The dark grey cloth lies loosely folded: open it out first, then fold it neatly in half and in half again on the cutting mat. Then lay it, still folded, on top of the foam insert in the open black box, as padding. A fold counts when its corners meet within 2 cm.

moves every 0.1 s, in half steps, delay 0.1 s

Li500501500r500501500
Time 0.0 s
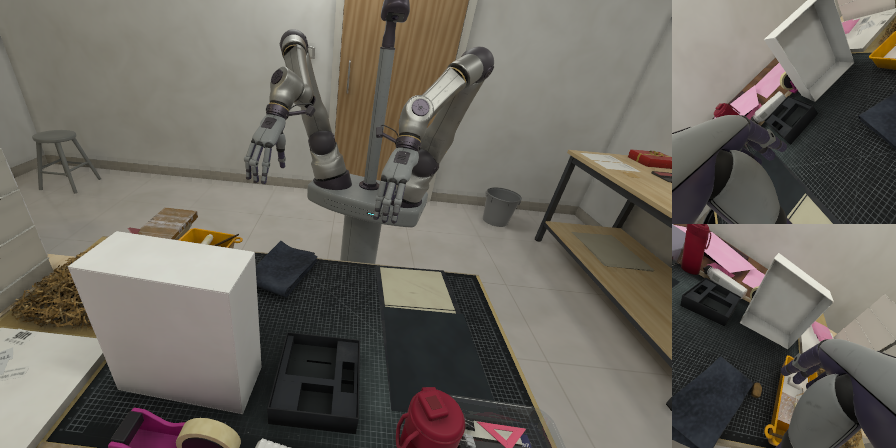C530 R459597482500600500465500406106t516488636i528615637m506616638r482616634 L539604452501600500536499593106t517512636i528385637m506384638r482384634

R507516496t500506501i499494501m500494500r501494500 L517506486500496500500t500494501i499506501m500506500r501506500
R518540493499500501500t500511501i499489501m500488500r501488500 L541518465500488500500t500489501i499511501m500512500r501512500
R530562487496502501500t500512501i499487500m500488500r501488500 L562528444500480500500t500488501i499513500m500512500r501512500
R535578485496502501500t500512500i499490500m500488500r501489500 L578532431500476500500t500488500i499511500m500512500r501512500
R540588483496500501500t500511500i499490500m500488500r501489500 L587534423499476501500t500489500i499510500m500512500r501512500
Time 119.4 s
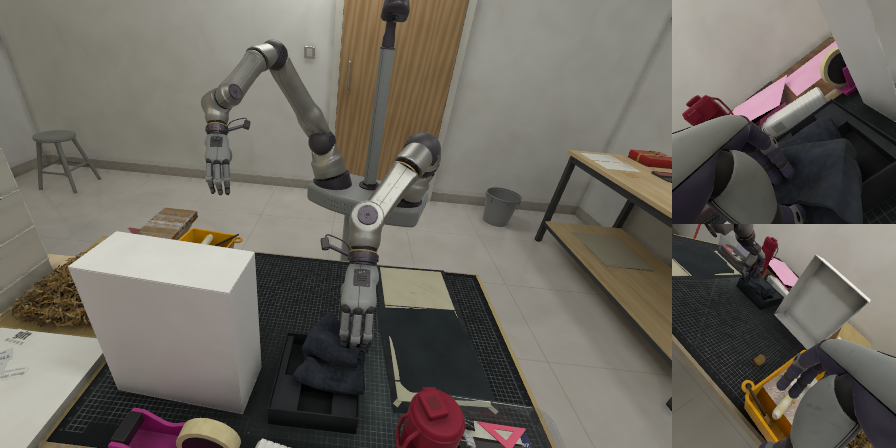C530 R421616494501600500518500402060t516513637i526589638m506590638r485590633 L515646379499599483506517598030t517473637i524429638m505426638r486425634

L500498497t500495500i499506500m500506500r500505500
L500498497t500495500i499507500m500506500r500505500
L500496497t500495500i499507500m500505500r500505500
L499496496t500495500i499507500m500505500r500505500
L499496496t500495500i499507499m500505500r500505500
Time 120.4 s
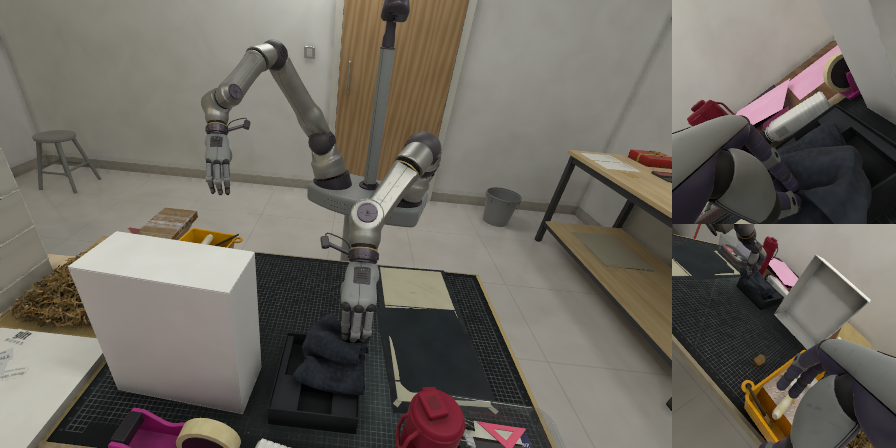C530 R421616494501600500518500402060t516513637i526589638m506590638r485590633 L515644378499598481506519598002t517462638i523444638m506442638r488441634

L501494504497500500500t500496499m500506500r500505500
L503474511483500500500t502483494i499509496m500505497r500504500
L503454517470500501500t503470487i499517492m500509494
L503448520469500503500t505460481i498522489m500512492
L501458518473500504500
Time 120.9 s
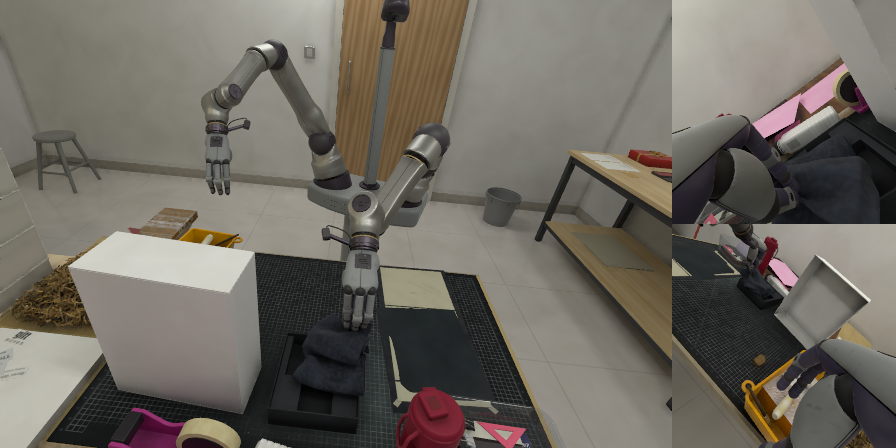C530 R421616494501600500518500402060t516513637i526589638m505590638r485590633 L516636380499594466506534594000t516457637i522448637m505443639r488447634

L501474510483500503500
hold
hold
L500500500
hold
R500500500499498499500 Lt505466483i498520490m500512493
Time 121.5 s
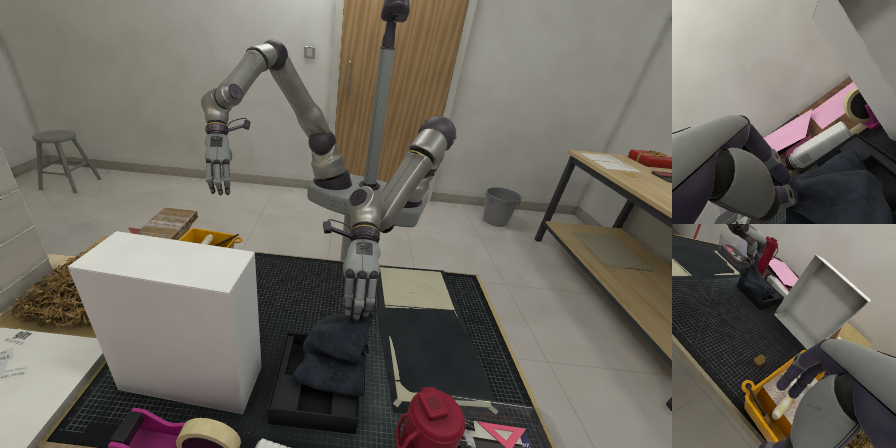C530 R421616494501600500518500402060t516513637i526589638m505590638r485590633 L516632381498590457505543590000t516455637i522447637m506443639r488447634

R500504497493492496500 L500498508494500500500t503481491i500506497m500501497r499490502
R500506494489486494500 L503498517487500501500t501509500i502483502m500485500r498475502
R499506493484484493500 L503500520484500501500t500528501i503466502m500473500r497471501
R499506493484484493500 L503500520486500500500t500533501i503472500m500476499r498474499
R499506493484484493500 L500500520486500500500t500523500r499488498
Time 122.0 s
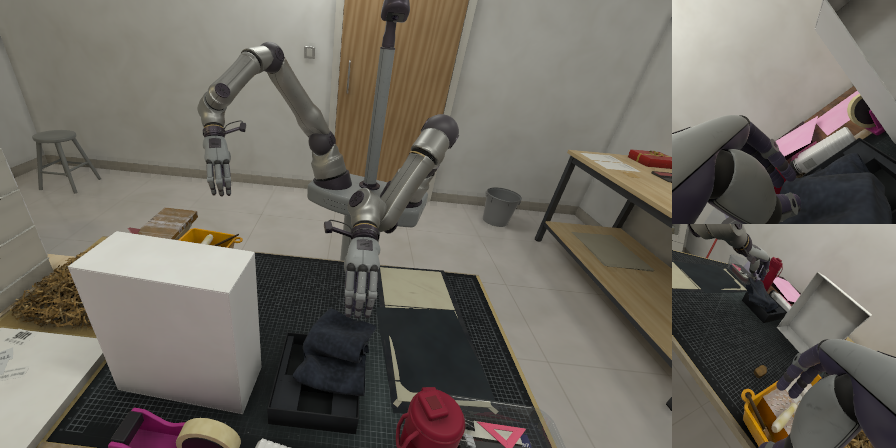C530 R421617492506599491528489405060t516513637i526589638m506590638r485590633 L516631384497586449505551586031t517470637i525423640m506423639r486421636

R501506493486484491500 L501500518486500503500t500508499i501494498m500493499r499495498
R499506493484484490500 L503504517487502501500r500499499
R499508493483484491500 L504504516486502500500
R499508493484484493500 L501508516486500500500
R499506493486484491500 L501514516487500501500
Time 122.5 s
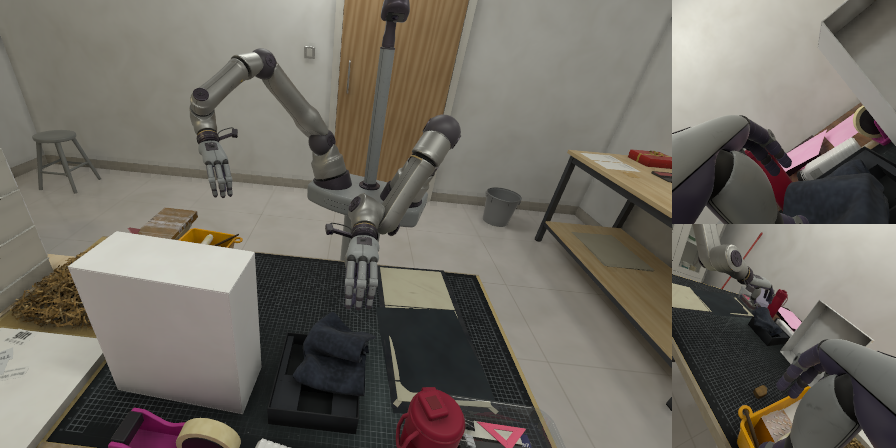C530 R421618490515596478541473413060t516513637i526589638m506590638r485590633 L516631389496578437505563578056t517485637i526413638m505412638r485412634

R499506493486484491500 L501518513490500501500
R499508493484482493500 L500518511490500501500
R499508493484484493500 L500518511492500500500
R499508493484484490500 L500520508492500500500
R500508492484484490500 L500516506493500501500
